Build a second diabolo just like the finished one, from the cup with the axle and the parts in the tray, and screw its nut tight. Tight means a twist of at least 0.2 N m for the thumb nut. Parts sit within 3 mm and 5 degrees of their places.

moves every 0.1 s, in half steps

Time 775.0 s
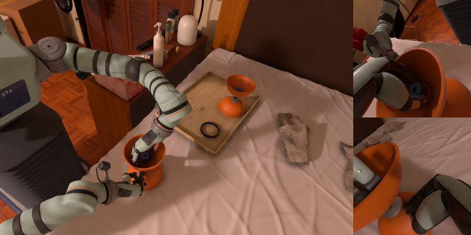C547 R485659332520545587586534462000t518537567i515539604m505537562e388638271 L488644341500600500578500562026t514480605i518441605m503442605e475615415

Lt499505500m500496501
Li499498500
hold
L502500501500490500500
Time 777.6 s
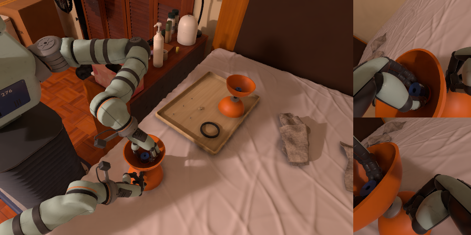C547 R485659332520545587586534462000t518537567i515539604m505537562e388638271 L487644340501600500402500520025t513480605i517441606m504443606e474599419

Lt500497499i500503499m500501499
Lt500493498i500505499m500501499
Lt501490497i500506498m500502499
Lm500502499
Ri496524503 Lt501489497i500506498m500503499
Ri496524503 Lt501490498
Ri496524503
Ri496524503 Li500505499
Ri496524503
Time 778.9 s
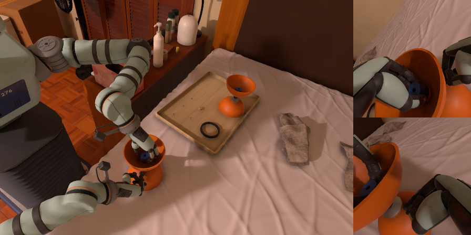C547 R486659332520545587586534462000t518537567i515539604m505537562e388638271 L487644340500600500411500546019t514478604i518445605m503446604e475602424

Ri496524503 L500500503500580500500
Ri496524503 L502500501500584500500
Ri496524503 L502500501499586502500
Ri496524503 L502500501499586502500
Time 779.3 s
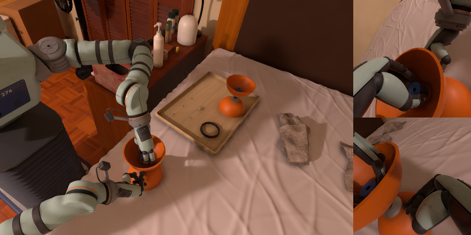C547 R486659332520545587586534462000t518537567i515539604m505537562e388638271 L487644341500600501456499590019t514477604i518445605m503446604e474608434

Ri496524503 L502500501499584502500
Ri496524503 L502502501499584502500
Ri496524503 L502502501499586502500t498491497i499506498
Ri496524503 L502500501499586502500
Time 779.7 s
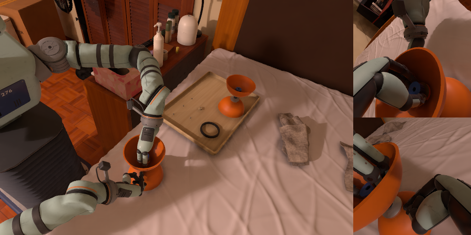C547 R486659332520545587586534462000t518537567i515539604m505537562e388638271 L488644341500600501520499598019t514477604i518445605m503446604e474613432

Ri496524503 L502500501499584502500
Ri496524503 L502500501500584500500
Ri496524503 L500500500500576500500
Ri496524503 L501500498500558500500
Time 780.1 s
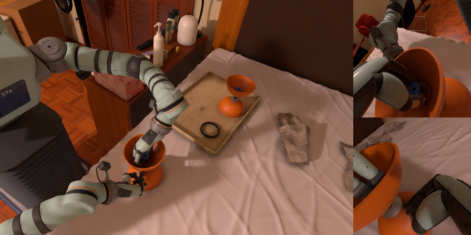C547 R486659332520545587586534462000t518537567i515539604m505537562e388638271 L488644341500600500571500571019t514477604i517444605m503445605e475616420

Ri496524503 L503498500500536500500
Ri496524503 L500498500500516500500
Ri496524503 Lt498492498m501503499
Ri496524503
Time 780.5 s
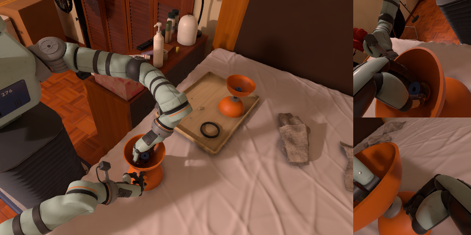C547 R486659332520545587586534462000t518537567i515539604m505537562e388638271 L488644341500600499578500562019t514477604i517444605m504445605e475615415

Ri496524503
Ri496524503 Lt499496499i500503499m500502499
Ri496524503 Lt500499500i500499500m499500500
Ri496524503 Lt500501500m499499500
Ri496524503 Lt500501500i500498500m500498500
Ri496524503 L502498501t500502500i500498500m500497500
Ri496524503 Lt500502500i500497500m500496500
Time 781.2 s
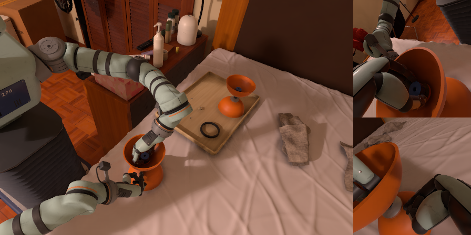C547 R486659332520545587586534462000t518537567i515539604m505537562e388638271 L488644341500600499578500562024t514479604i518442605m503443605e475615415

Ri496524503 Lt500504500i500496500m500496500
Ri496524503 Lt499503500m500496500
Ri496524503 Lt499503500m500496500
Ri496524503 Li500498500
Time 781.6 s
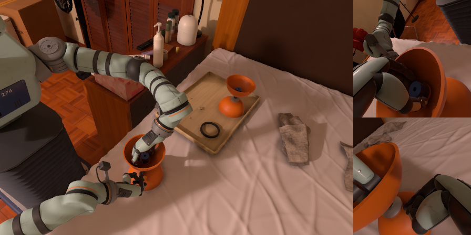C547 R486659332520545587586534462000t518537567i515539604m505537562e388638271 L488644341500600500578500562031t514482604i518439605m503439605e475615415

Ri496524503 L500500500500490500500t499502500
Ri496524503 L500500500500470500500
Ri496524503 L500498503500444500500
Ri496524503 L500498503500420500500
